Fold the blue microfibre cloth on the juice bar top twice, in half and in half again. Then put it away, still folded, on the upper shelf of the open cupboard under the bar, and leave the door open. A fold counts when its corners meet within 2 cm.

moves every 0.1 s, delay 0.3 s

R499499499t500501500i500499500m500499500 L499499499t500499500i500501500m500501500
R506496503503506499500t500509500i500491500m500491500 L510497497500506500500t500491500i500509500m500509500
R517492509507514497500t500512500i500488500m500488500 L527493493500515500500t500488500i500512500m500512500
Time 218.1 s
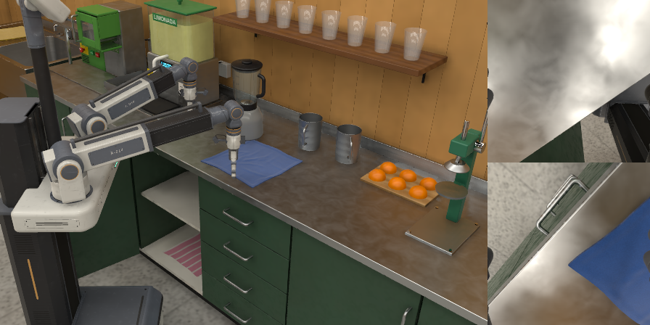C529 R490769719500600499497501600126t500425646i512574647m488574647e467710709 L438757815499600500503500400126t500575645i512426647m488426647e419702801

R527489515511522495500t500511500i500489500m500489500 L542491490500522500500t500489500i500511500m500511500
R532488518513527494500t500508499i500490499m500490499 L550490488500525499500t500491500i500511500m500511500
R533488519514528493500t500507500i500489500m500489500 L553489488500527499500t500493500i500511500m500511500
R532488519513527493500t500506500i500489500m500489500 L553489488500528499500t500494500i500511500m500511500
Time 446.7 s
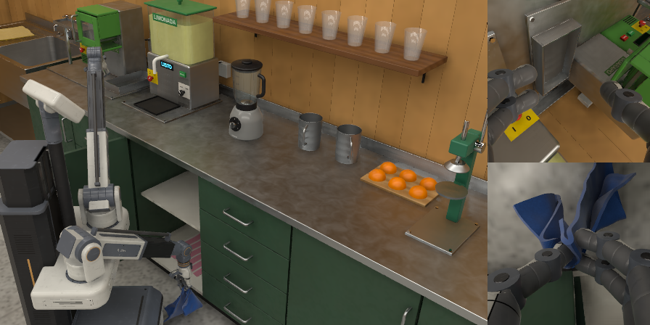C529 R429956747500600500434500575000t500496645i512512647m488511646e415881731 L316730908487557581443429541052t500536645i512466647m488466646e326712842

R500475500e500476500 L499474498e499475500
R500474500e500476499 L500474499e500476500
R500478500e500479499 L500478499e500479501
R500478499e500479499 L500478499e500479500
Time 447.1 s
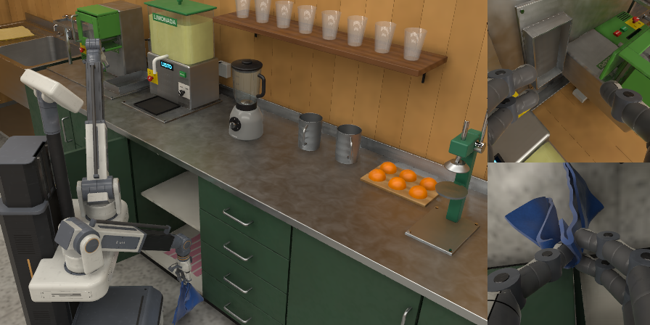C529 R429946747500600500434500575000t500496645i512512647m488511646e415871731 L315720908487557581443429541052t500536645i512466647m488466646e326702841

R500476499e500477499 L500476498e500477500
R500475500e500476499 L500474498e500476500
R500476500e500477500 L500474499e500476500
R500477500e500478500 L500477499e500478501
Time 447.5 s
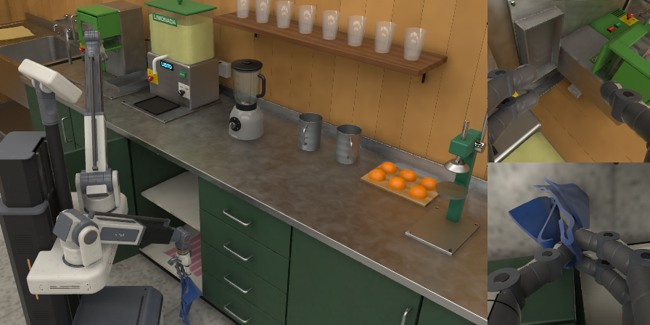C529 R429936747500600500434500575000t500496645i512512647m488511646e415861731 L315710908487557581443429541052t500536645i512466647m488466646e326693841

R500477499e500478499 L500477499e500478500
R500475499e500476499 L500475498e500476500
R500476500e500477499 L500475498e500476500
R500475500e500476500 L500475499e500476500
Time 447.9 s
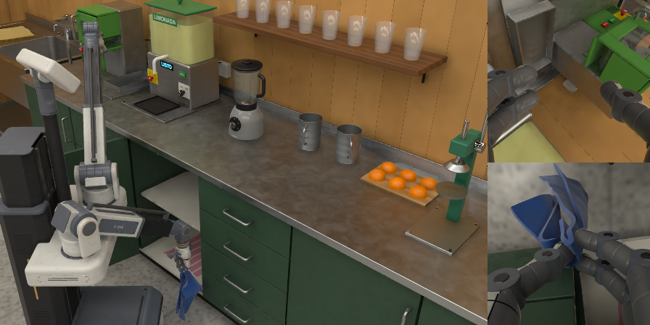C529 R429928747500600500434500575000t500496645i512512647m488511646e415854731 L315702908487557581443429541052t500536645i512466647m488466646e326686842

R500475500e499476500 L500475499e500476501
R500475499e500476499 L500475499e500476500
R500477499e500478499 L500476498e500477500
R500477499e500478499 L500476498e499477500
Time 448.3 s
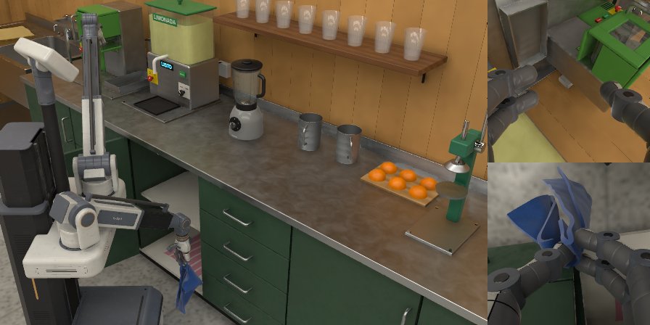C529 R429917747500600500434500575000t500496645i512512647m488511646e415842731 L316691909487557581443429541052t500536645i512466647m488466646e326673842

R500475500e500477500 L499475499e499476500
R500475500e500476500 L499475499e499476501
R500476500e500477500 L500476499e500477500
R500479499e500479500 L500478498e500479500
